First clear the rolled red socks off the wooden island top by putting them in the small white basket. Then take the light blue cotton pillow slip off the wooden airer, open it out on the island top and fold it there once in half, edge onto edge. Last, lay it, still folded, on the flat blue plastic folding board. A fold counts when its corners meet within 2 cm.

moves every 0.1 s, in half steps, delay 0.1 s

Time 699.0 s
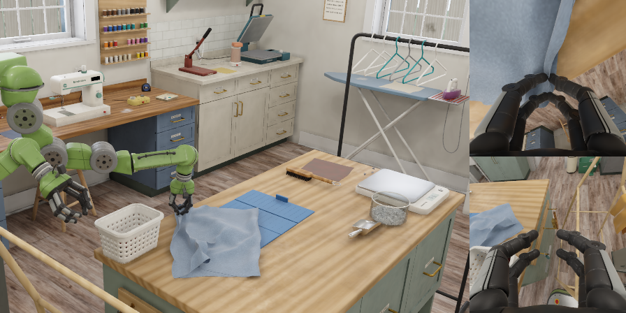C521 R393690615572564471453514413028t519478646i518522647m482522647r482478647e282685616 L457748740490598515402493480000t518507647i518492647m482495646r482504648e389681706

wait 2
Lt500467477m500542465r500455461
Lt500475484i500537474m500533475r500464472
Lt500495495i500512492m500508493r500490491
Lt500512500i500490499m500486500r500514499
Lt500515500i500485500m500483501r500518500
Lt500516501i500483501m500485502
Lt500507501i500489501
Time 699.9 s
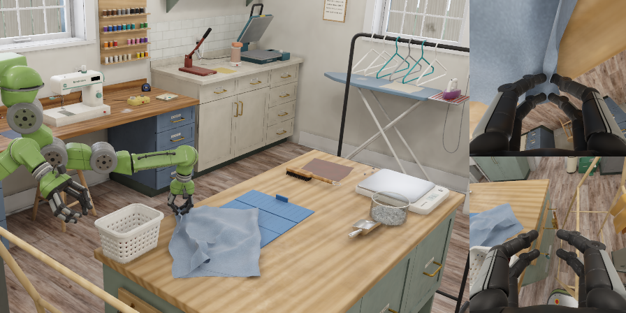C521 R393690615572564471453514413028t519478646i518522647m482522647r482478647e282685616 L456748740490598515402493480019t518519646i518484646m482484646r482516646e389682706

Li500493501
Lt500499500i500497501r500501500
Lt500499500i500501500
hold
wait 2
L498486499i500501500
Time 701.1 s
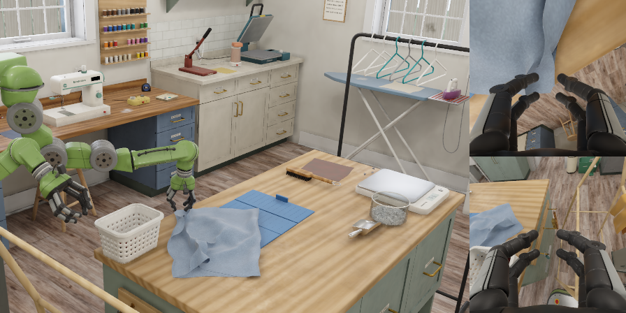C521 R393690615572564471453514413028t519478646i518522647m482522647r482478647e282685616 L457742739490598516402493480028t518522647i518478646m482478647r482522647e390679706

L509468481
L513466473
L514466471
L513470473
L508480483
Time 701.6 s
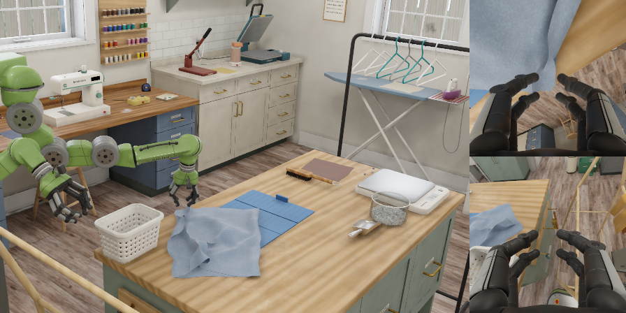C521 R393690615572564471453514413028t519478646i518522647m482522647r482478647e282685616 L461734733490598516402493480028t518522647i518478646m482478647r482522647e393674703

hold
R496498501
hold
L497498503
L501506512495504497500
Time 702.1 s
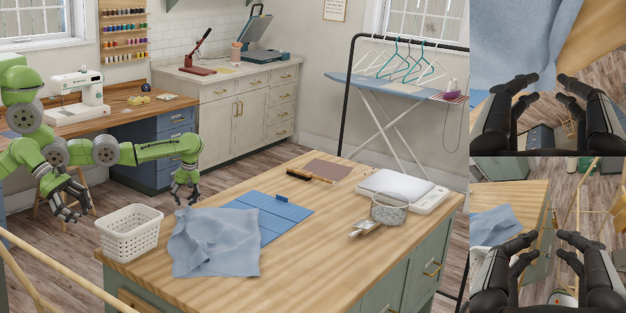C521 R393689615572564471453514413028t519478646i518522647m482522647r482478647e282685616 L461733732490598515402493480028t518522647i518478646m482478647r482522647e393673703

L505514526490508495500
L506518536487510491500
L507520538486510489500
L507520540486512489500
L506522536487512491500
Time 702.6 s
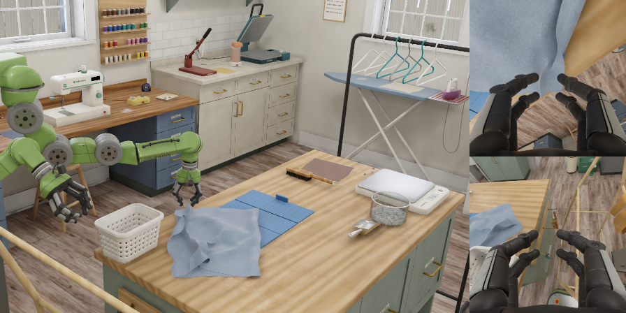C521 R393689615572564471453514413028t519478646i518522647m482522647r482478647e282685616 L464738740497600505401497489028t518522647i518478646m482478647r482522647e394674710

L504520526490508493500
L502518514494504495500
L500516506497502497500
L498516501
L496516499
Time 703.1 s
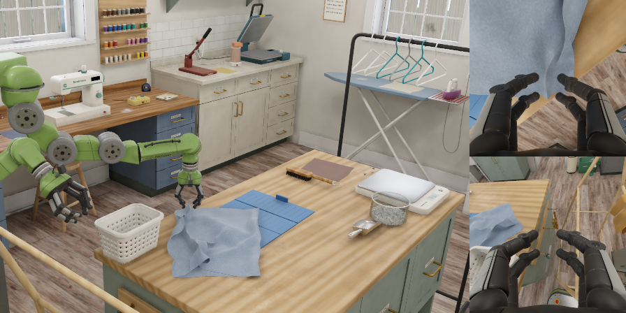C521 R393689615572564472453514413028t519478646i518522647m482522647r482478647e282685616 L466744744500600499400500493028t518522647i518478646m482478647r482522647e395675714

L496516499
L496516501
L498516501
L498514499
L498510499
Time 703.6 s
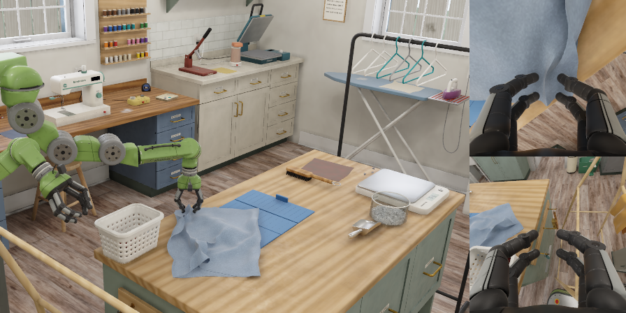C521 R393689615572564471453514413028t519478646i518522647m482522647r482478647e282685616 L466748744500600499400500493028t518522647i518478646m482478647r482522647e395676714

L496506499
hold
L496498499
hold
Lt500497500i500502500m500503500r500497500
Lt500495500i500505500m500505500r500495500
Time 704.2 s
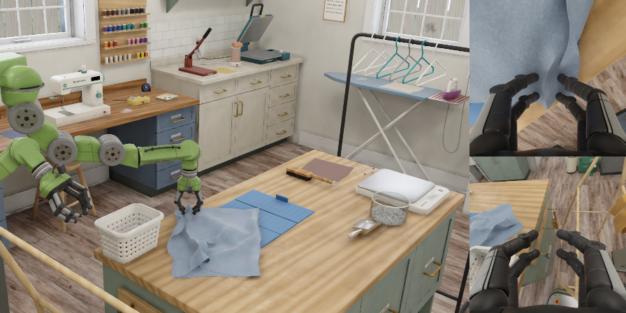C521 R393689615572564471453514413028t519478646i518522647m482522647r482478647e282685616 L465750744500600500400500493027t518522647i518478646m482479647r482522647e395677714

Lt500495500r500495500
Lt500495500i500505500m500505500r500495500
Lt500495500i500505500m500505500r500495500
Lt500495500i500505500m500505500r500495500
Lt500495500i500505500m500505500r500495500
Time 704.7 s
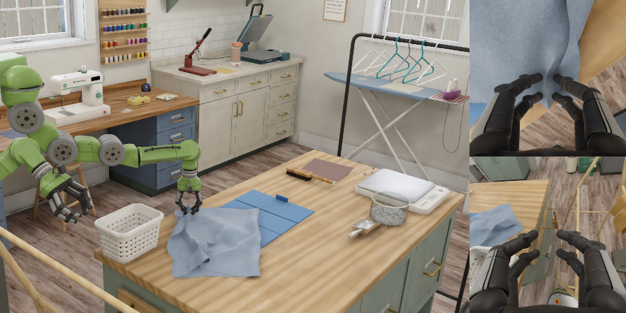C521 R393689615572564471453514413028t519478646i518522647m482522647r482478647e282685616 L466750744500600500400500493012t518513647i518485646m482486647r482514647e395677714

Lt500495500i500505500m500505500r500494500
Lt500495500i500505500m500505500r500494500
Lt500495500i500505500m500505500r500494500
Lt500495500i500505500m500506500r500494500
Lt500494500i500505500m500506500r500494500
Lt500493499i500507499m500508499r500493499
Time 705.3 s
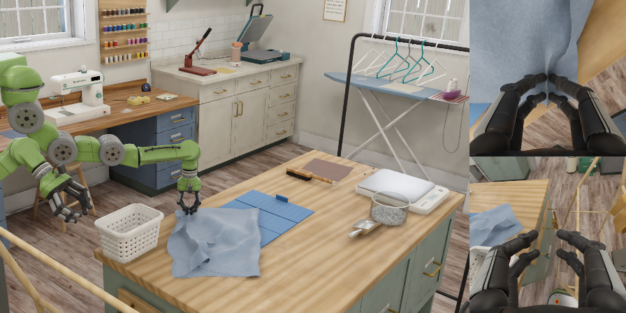C521 R393689615572564471453514413028t519478646i518522647m482522647r482478647e282685616 L466749744500600500400500493001t518507648i518490648m482491649r482508649e395677714

Lt500497499i500508499m500509499r500492499
Lt500489495i500514494m500516493r500485493
Lt500475486i500532481m500534479r500467479
Lt500464476i500545465m500547462r500453462
Lt500462473i500547461m500549458r500451458
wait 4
Lm500548460
hold
hold
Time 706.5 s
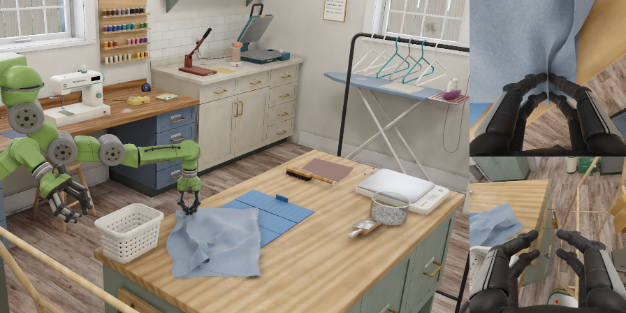C521 R393689615572564471453514413028t519478646i518522647m482522647r482478647e282685616 L465749744500600500400500493000t518507648i518492648m482493648r482507648e395677714

hold
hold
hold
hold
hold
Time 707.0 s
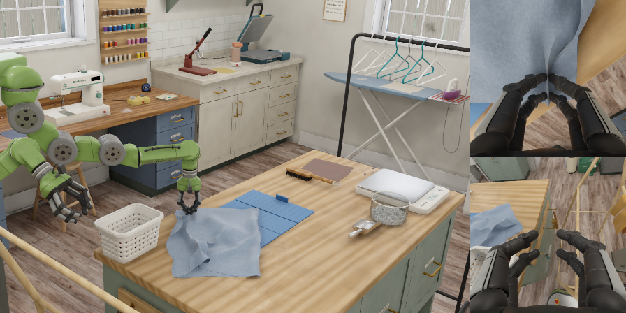C521 R393689615572564471453514413028t519478646i518522647m482522647r482478647e282685616 L466749744500600500400500493000t518507648i518492648m482493648r482507648e395677714

hold
hold
hold
hold
hold
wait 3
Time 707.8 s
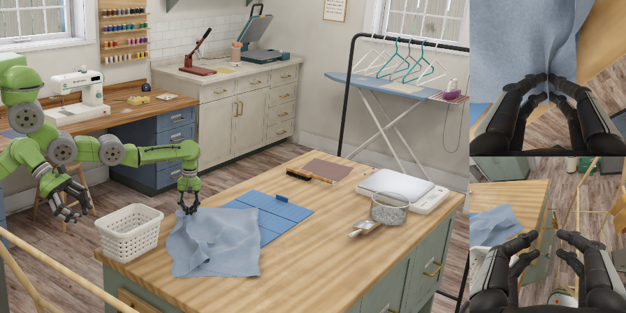C521 R393689615572564471453514413028t519478646i518522647m482522647r482478647e282685616 L466749744500600500400500493000t518507648i518492648m482493648r482507648e395677714

hold
hold
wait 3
L497498505
L497498511
L496496516
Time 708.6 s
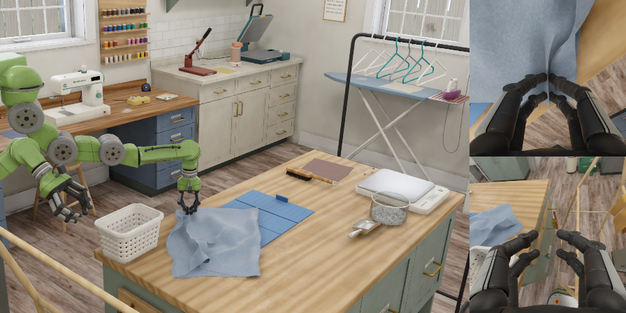C521 R393689615572564471453514413028t519478646i518522647m482522647r482478647e282685616 L466749745500600500400500493000t518507648i518492648m482493648r482507648e395676715

L496496516
L498496513
L498496513
L496496514
L496494514
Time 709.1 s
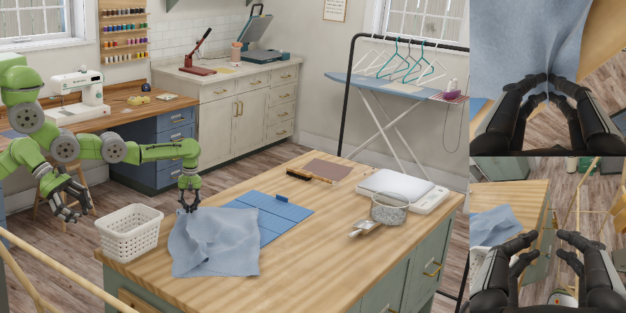C521 R393689615572564471453514413028t519478646i518522647m482522647r482478647e282685616 L466749749500600499400500493000t518507648i518492648m482493648r482507648e396675717

hold
hold
hold
hold
hold
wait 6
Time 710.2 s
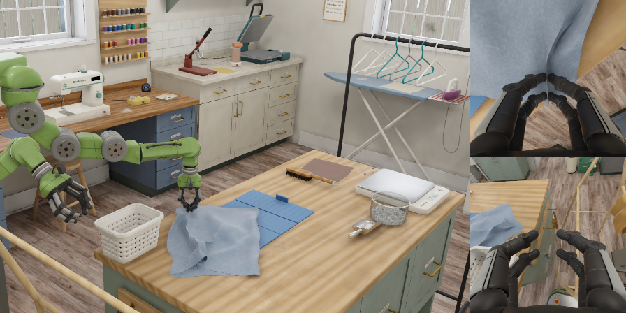C521 R393689615572564471453514413028t519478646i518522647m482522647r482478647e282685616 L466749750500600499400500493000t518507648i518492648m482493648r482506648e396674718

hold
hold
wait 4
L502498499
L504500499
L502498499
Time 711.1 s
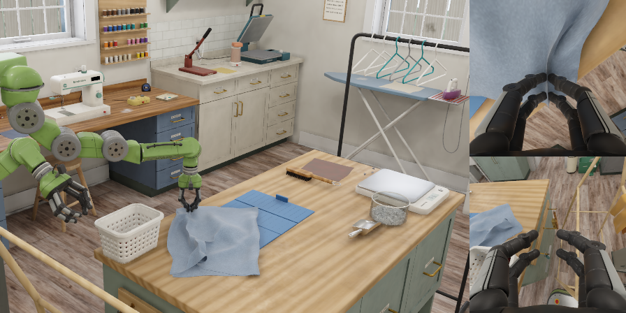C521 R393689615572564471453514413028t519478646i518522647m482522647r482478647e282685616 L466749750500600499400500493000t518507648i518492648m482493648r482506648e397673718

L499498498
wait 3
Lt501466477i500544466m500545464r500455464
Lt501481487i500527482m500528481r500473481
Lt501503496i500501495m500501495r500500495
Lt501512499i500489499m500488499r500512499
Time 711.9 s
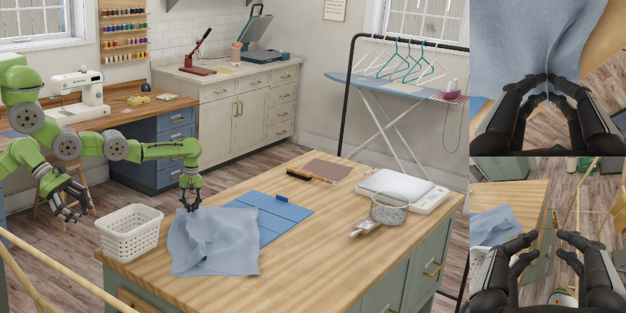C521 R393689615572564471453514413028t519478646i518522647m482522647r482478647e282685616 L467749750500600500400500493000t518507647i518492647m482493648r482506647e397673718

Lt501513500i500488500m500487500r500514500
Lt500512501i500488502m500487501r500514501
Lt500504500i500495501m500495500r500506500
Lt500499500m500499500r500501500
Lm500501500
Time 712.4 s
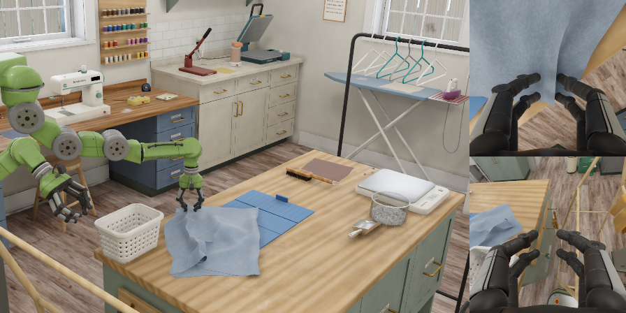C521 R393689615572564471453514413028t519478646i518522647m482522647r482478647e282685616 L467749750500600500400500493022t519519646i518480647m482480646r482520646e397673718

Li500501500
Lr500499500
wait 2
L496488499
L496478499
L496470499
L496470499
L496470499
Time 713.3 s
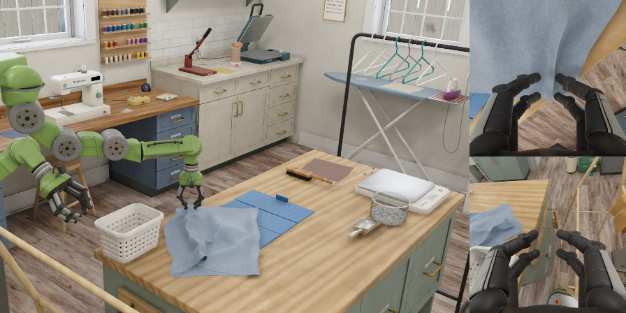C521 R393689615572564471453514413028t519478646i518522647m482522647r482478647e282685616 L467745750500600500400500493022t519519646i518481646m482481646r482519646e397672717

L498470499
L506468492
L516468483
L522466477e521476494
L522466477e522474491
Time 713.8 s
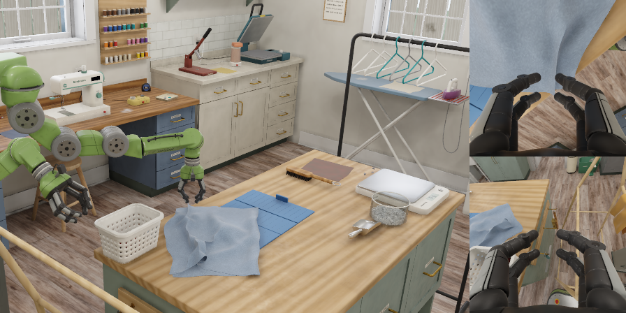C521 R393689615572564471453514413028t519478646i518522647m482522647r482478647e282685616 L469738748500600500400500493022t519519646i518481646m482481646r482519646e399668716

Re502500501 L523466479e523474493
L519472480
L509482487500500500500
hold
hold
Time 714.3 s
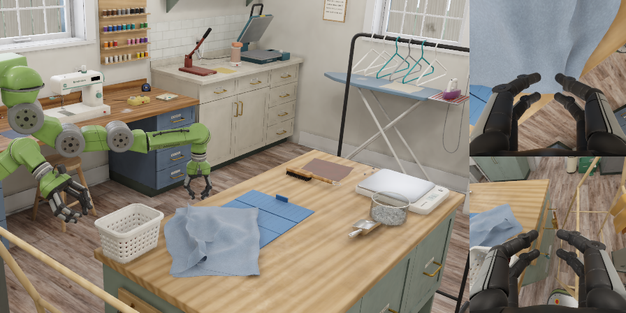C521 R393689615572564471453514413028t519478646i518522647m482522647r482478647e282685616 L474731743500600500400500493022t519519646i518481646m482481646r482519646e402663715

hold
L497496490t500504500i500496500m500496500r500504500
L497494476498498501500
L499492454496498499500m500497500
L501490439493496498500
L500488423491494498500e493512471
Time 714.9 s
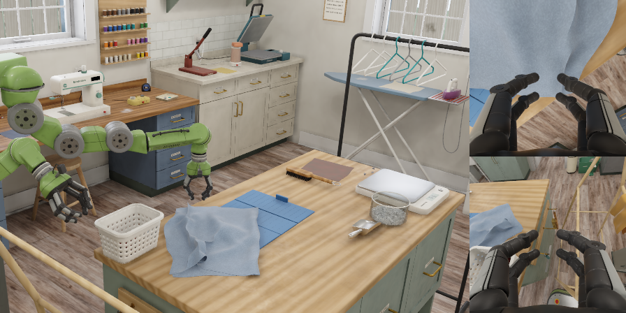C521 R393689615571564471453514413028t519478646i518522647m482522647r482478647e282685616 L475731737500600498400500492029t519522646i518478647m482477646r482523646e401664711

L500486415489494499500e492518467
L501488410489496499500e496516466
L501488412489494499500e500508465
Re504502501 L503486412490494501500
L501488412489494499500
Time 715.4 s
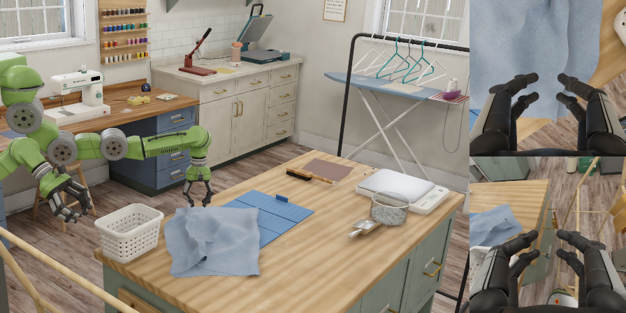C521 R393689615571564471452514413028t519478646i518522647m482522647r482478647e282685616 L476728715502599490401500486029t519523646i518477647m482477646r482523646e399668702

L499490411489496499500
L499490411491496498500
L497494411491496498500
L492502410491494498500
L490506409491496498500
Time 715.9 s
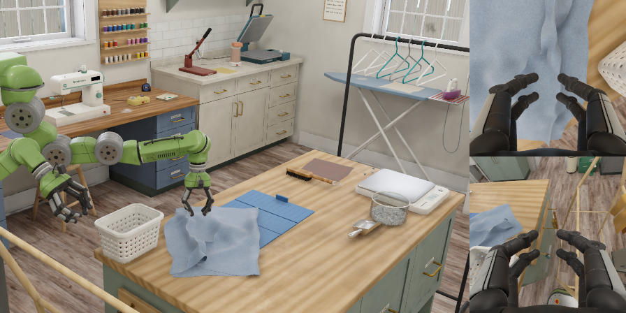C521 R393689615571564471453514413028t519478646i518522647m482522647r482478647e282685616 L476726691503598482402500482029t519523646i518477647m482477646r482523646e397669693

L491510411493496498500
L489510414494496500500
L489510414494496500500
L489510414493496498500
L489510412493496498500
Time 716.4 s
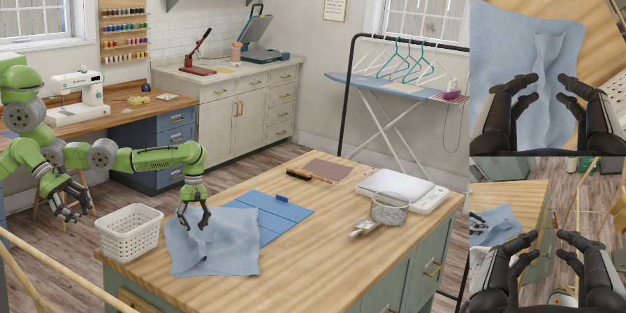C521 R393689615571564471453514413028t519478646i518522647m482522647r482478647e282685616 L474729668505597477402500478029t519523646i518477647m482477646r482523646e393672684

L488510410491496498500
L489508412491496498500
L490508417493496498500
L490508430495498497500
L492506450496498499500
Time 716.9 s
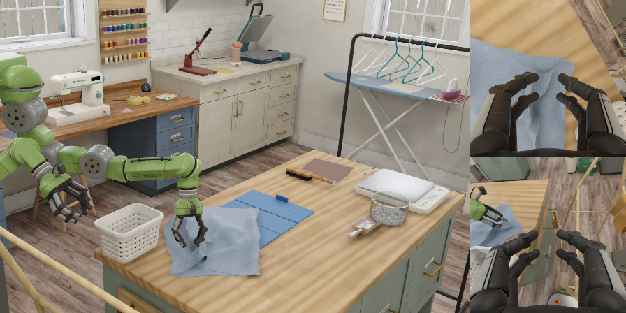C521 R393689615572564471453514413028t519478646i518522647m482522647r482478647e282685616 L472732646507596472403500475029t519523646i518477647m482477646r482523646e391674676

L493502469
L495498485
L496498495
hold
hold
L497506511506508500500
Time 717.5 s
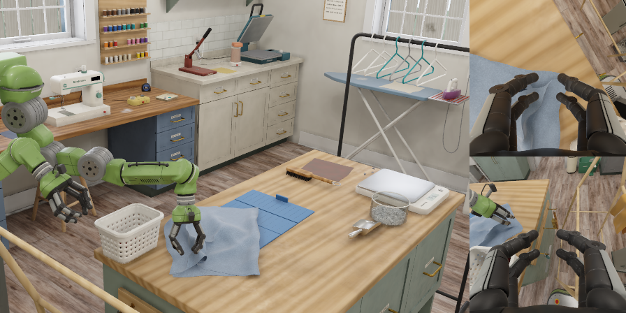C521 R393689615572564471453514413028t519478646i518522647m482522647r482478647e282685616 L471733640507595470403499474029t519523646i518477647m482477646r482523646e391674674

L496518522513516500500
L496526530519524501500
Re502498499 L498530536523528501500e521504492
L496532537526530503500
L495530533524528503500
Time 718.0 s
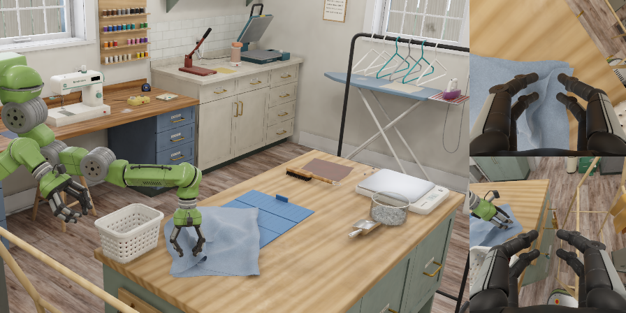C521 R393690615572564471453514413028t519478646i518522647m482522647r482478647e282685616 L471739647502599483400501492029t519523646i518477647m482477646r482523646e395675673

L496526522515518502500
L495524512508508500500
L495522504
L496520499
L498518499
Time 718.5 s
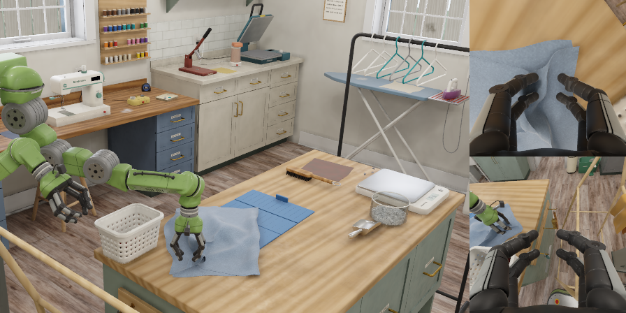C521 R393689615572564471453514413028t519478646i518522647m482522647r482478647e282685616 L471747652499600493400500503029t519523646i518477647m482477646r482523646e396677673

L498514501
hold
hold
hold
L496498499
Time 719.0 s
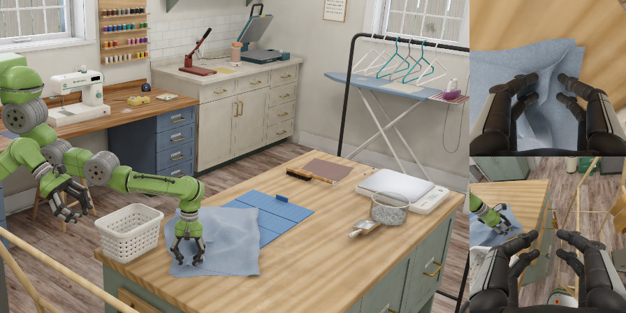C521 R393689615572564471453514413028t519478646i518522647m482522647r482478647e282685616 L471749652500600493400500503029t519523646i518477647m482477646r482523646e396677673

hold
Lt500495500i500505500m500505500r500495500
hold
Li500505500
Lt500495500i500505500m500505500r500495500
Lt500495500i500505500m500505500r500495500
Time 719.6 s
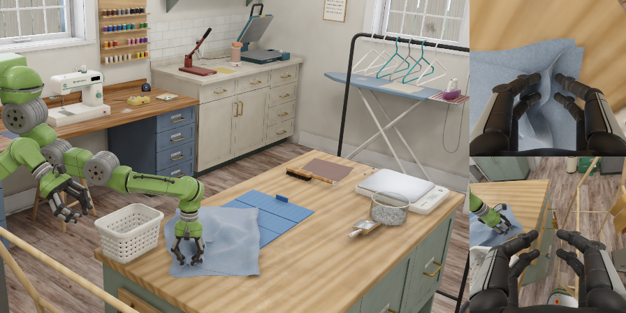C521 R393689615572564471453514413028t519478646i518522647m482522647r482478647e282685616 L471749651500600493400500503019t519517646i518483647m482482647r482518646e396677673

Li500505500m500505500r500495500
Lt500495500i500505500m500505500r500495500
Lt500495500i500505500m500505500r500495500
Lt500495500i500505500m500505500r500495500
Lt500495500i500505500m500505500r500495500
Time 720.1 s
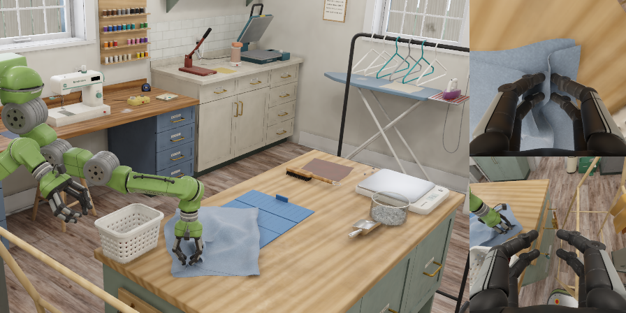C521 R393689615572564471453514413028t519478646i518522647m482522647r482478647e282685616 L471749651500600493400500503004t519510647i518489647m482489647r482511647e396677673

Lt500495500i500506500m500505500r500495500
Lt500494500i500506500m500506500r500495500
Lt500493499i500508498m500507499r500494499
Lt500498499i500504498m500508499r500493499
Lm500504499r500492499
Lt500494498i500508497m500506498r500495498
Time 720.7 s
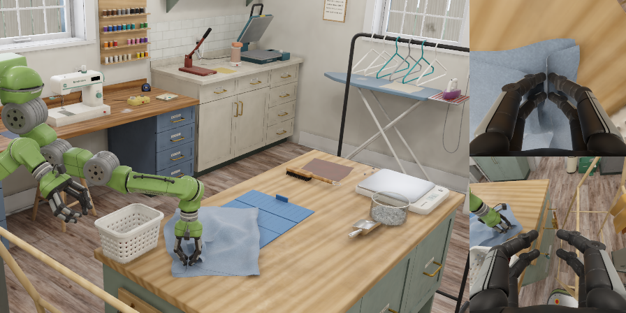C521 R393689615572564471453514413028t519478646i518522647m482522647r482478647e282685616 L471749651500600493400500503002t519508648i518490649m482492649r482508648e396677673

Lt500481491i500526487m500525486r500476487
Lt499470482i500541472m500541471r500462472
Lt499464474i500549460m500548460r500454461
hold
Li500548461
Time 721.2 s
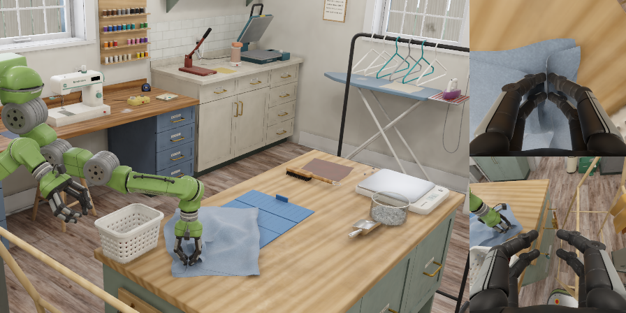C521 R393689615572564471453514413028t519478646i518522647m482522647r482478647e282685616 L471749652500600493400500503000t519506648i518491648m482492648r482507647e396677672

Lm500547461r500455462
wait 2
L501500498500498500500
L505500494500496500500
L505498494
L505500494498496501500
L507500494498494499500
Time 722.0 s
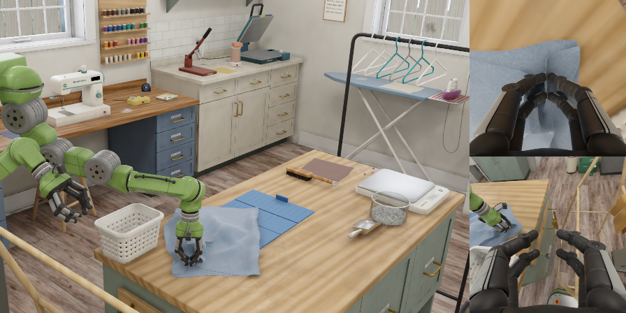C521 R393689615572564471453514413028t519478646i518522647m482522647r482478647e282685616 L472749651500600493400500501000t519506648i518491648m482492648r482507647e398676672

L507500494499494498500
hold
hold
hold
hold
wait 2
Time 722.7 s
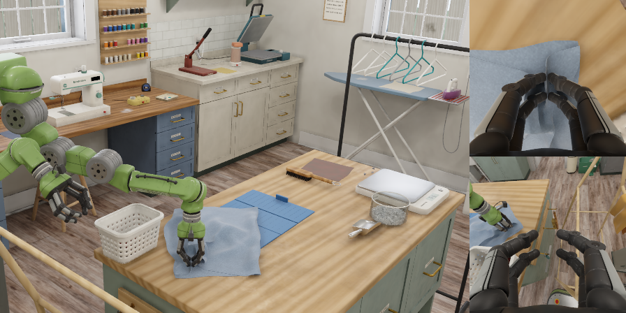C521 R393689615572564471453514413028t519478646i518522647m482522647r482478647e282685616 L474749650500600493400500498000t519506648i518491648m482492648r482507647e399675671

L498494501
L499490498
L501490498
L503492495
L503494495
L504494493500500500500
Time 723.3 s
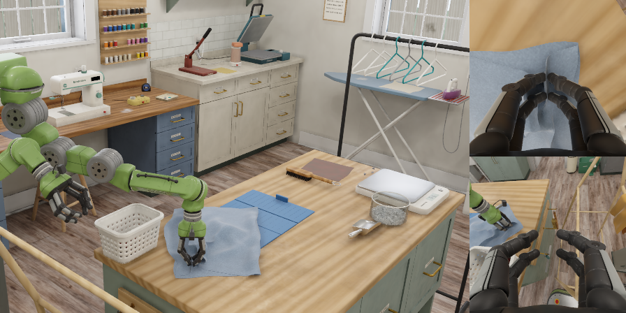C521 R393689615572564471453514413028t519478646i518522647m482522647r482478647e282685616 L474748649500600493400500498000t519506648i518491648m482492648r482507647e400674671

L503496495
hold
hold
hold
hold
Lr500455463
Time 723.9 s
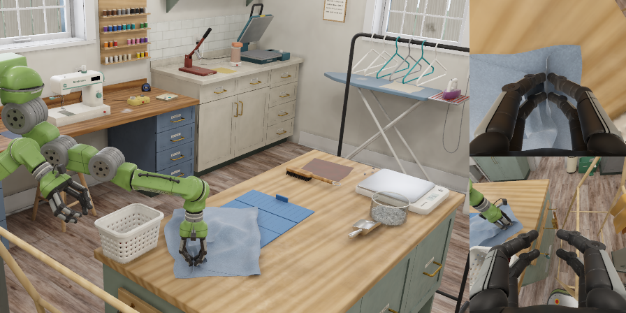C521 R393689615572564471453514413028t519478646i518522647m482522647r482478647e282685616 L475748648500600493400500498000t519506648i518491648m482492648r482507647e401673670

Lt500472481i500541471m500539471r500462472
Lt500491493i500518489m500517489r500485490
Lt500509498i500495498m500494498r500507498
Lt500512499i500490499m500488499r500512499
Lt499513501i500487500m500486501r500514501
Lt500508501i500491501m500490501r500510501
Lt500502501m500497501r500503501
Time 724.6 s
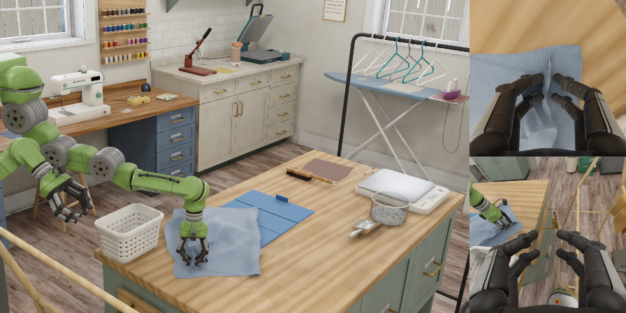C521 R393689615572564471453514413028t519478646i518522647m482522647r482478647e282685616 L475748648500600493400500498021t518519646i518482646m482482646r482518646e401673670

Lt500499500
hold
Lr500499500
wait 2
L496492499i500499501
L496486499m500500499
L496482501
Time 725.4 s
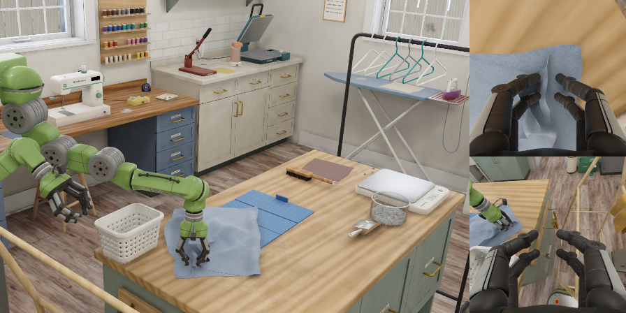C521 R393689615572564471453514413028t519478646i518522647m482522647r482478647e282685616 L475747648500600493400500498023t518519647i518480647m482481647r482519647e401672670

L498480501i500501500
L498478501
L498474499m500500501
L496462499
L496450499
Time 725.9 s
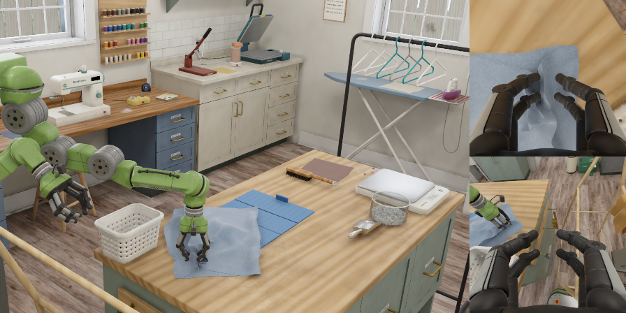C521 R393689615572564471453514413028t519478646i518522647m482522647r482478647e282685616 L475742648500600493400500498023t518519647i518480647m482481646r482519647e400670671

L496446501
Re502498499 L496454501e502490499
L496470501e504498499
L496488499
hold
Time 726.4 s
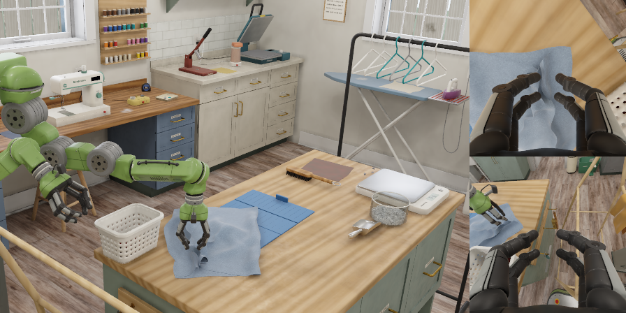C521 R393689615572564471453514413028t519478646i518522647m482522647r482478647e282685616 L475732649500600493400500498023t518519647i518480647m482481647r482519647e400668671

hold
L500490508498496501500t500497500i500504500m500504500r500497500
L503478518498488499500t500495500i500506500m500506500r500495500
L510460535495478497500t500495500i500506500m500506500r500495500
L514448548495470497500t500495500i500506500m500506500r500495500
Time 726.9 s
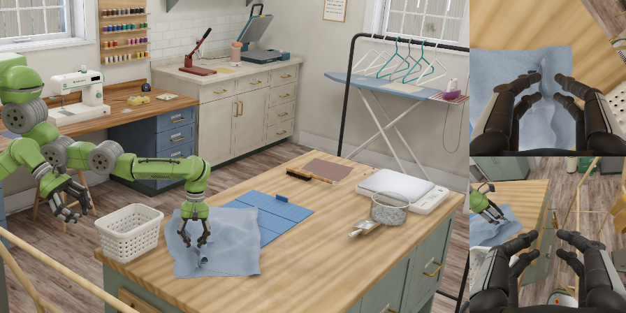C521 R393689615572564471453514413028t519478646i518522647m482522647r482478647e282685616 L477729651501600492400500493016t518516647i518484647m482485647r482516647e400666673

L522434560493464498500t500495500i500506500m500506500r500495500e508476533
L524430562493462496500t500495500i500506500m500506500r500495500e510478535
L525432564493462496500t500495500i500506499m500506499r500495500e510474535
L522436562494462495500t500495500i500506499m500506499r500494500e512470532
L521446565494460495500t500495500r500494500
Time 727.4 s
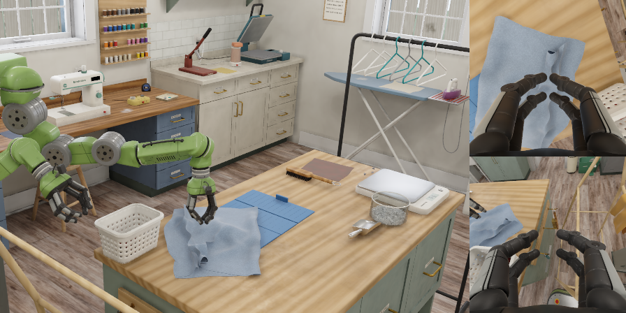C521 R393689615572564472453514413028t519478646i518522647m482522647r482478647e282685616 L483713666508599487408502461000t518508647i518492647m482493647r482510647e402660682

L522458569496460493500t500497499i500506498m500505498r500495498
L523470570495462491500t500493496i500511495m500510495r500490495
L525478572497462490500t500496498i500508497m500507497r500494497
L523484572499460490500
L523486572499460490500
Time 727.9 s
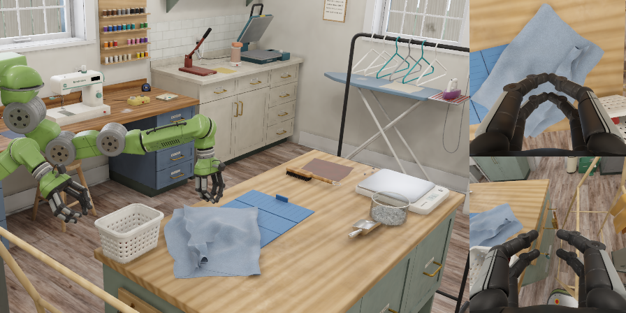C521 R393689615572564471453514413028t519478646i518522647m482522647r482478647e282685616 L491705684518597487427505432000t518506647i518494647m482495646r482507647e403657690

L523486572499460488500
L523484572499460488500i500506498m500506498
L523484572499460488500
L523484572499460490500t500496498r500495498
Re501500502 L523486570499462490500e509498524
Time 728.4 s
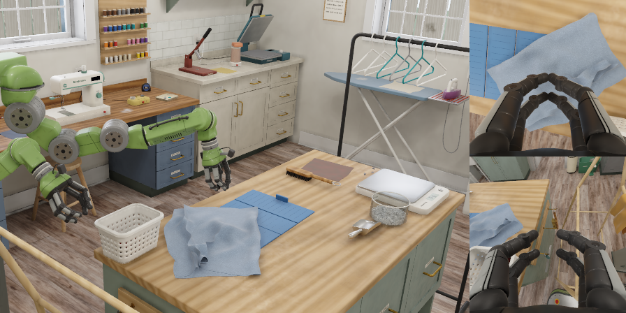C521 R393689615572564472453514413028t519478646i518522647m482522647r482478647e282685616 L498702703531595494457509410000t518507647i518495647m482495647r482507647e404655697

L522484569499462488500i500505497
L522486569499462488500m500505497
L523486570499462490500t500497498
L522486567499464490500m500505498
L519486559499466490500i500505498r500495498
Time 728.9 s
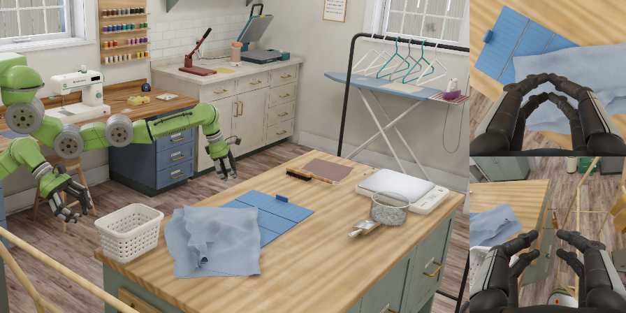C521 R393689615572564471453514413028t519478646i518522647m482522647r482478647e282685616 L506698722539592505490509401000t518507646i518494646m482495646r482507647e407652703

L514490542500476492500m500505498r500496498
L507492525501484496500
L501496510
L497496503m500504498
Li500504498
